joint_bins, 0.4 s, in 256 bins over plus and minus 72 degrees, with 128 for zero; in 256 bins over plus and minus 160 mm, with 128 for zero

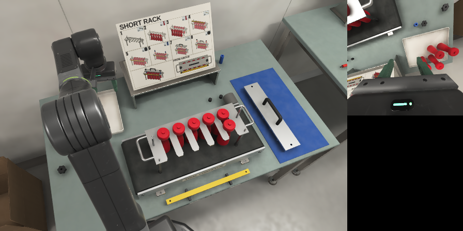R joints 7 42 62 0 76 16, 640 -135 319, 0 0 -100, 39 92 0, 64. Torso joints 467. Base. Camera 40 -63 1082, 42 -26 -87, -51 -86 1

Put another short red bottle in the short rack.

116 141 106 128 137 129 147 128 128 128 128
